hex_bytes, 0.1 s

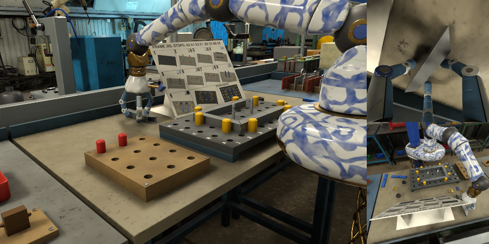R -172 280 1010, -8 99 9, -72 0 -70, 59, tips 0 -37 147, 32 19 146, -32 19 147. Base. Camera 298, -1 29 96, 100 2 0

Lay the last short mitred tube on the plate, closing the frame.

8008008008008008009BA8008248007F67F08098247DD803800800800
